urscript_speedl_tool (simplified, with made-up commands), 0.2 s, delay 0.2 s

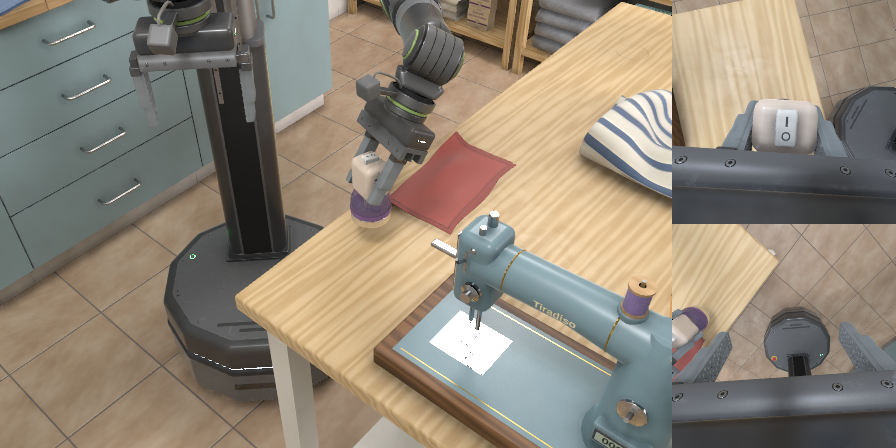R -186 473 740, 0 100 0, -100 0 -5, 110. L 18 641 794, -45 86 -25, -49 0 87, 48. Camera 752, -3 67 74, 100 4 0

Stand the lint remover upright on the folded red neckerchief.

right: speedl(in_tool([0.000, 0.000, 0.000, 0.00, 0.00, 0.00]), a=5)
right: rq_move(0)
left: speedl(in_tool([-0.165, 0.007, -0.111, 0.35, 0.00, -0.57]), a=5)
left: rq_move(166)
